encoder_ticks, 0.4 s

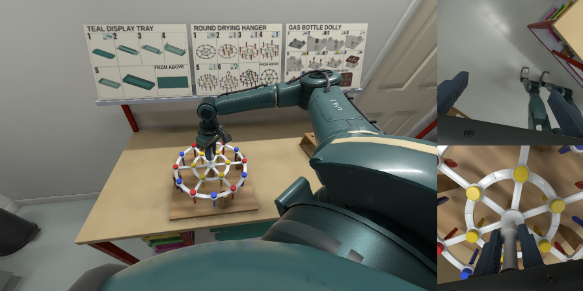R joints 97 56 -110 103 91 -76 -155, 450 -282 984, -1 -1 -100, -36 93 0, 24. L joints -23 117 27 103 114 -86 24, 406 398 1162, 0 0 -100, 0 -100 0, 110. Torso joints 478. Base. Head -37 42. Camera 96 -51 1413, 59 -45 -67, -61 -79 0
3150,2690,797,3224,3079,1185,285,24,1785,3374,2360,3221,3345,1065,2320,110,478,0,0,2048,1622,2523

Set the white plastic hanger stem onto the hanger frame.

3139,2686,796,3220,3066,1200,255,0,1785,3373,2360,3221,3345,1065,2320,110,478,0,0,2048,1623,2523
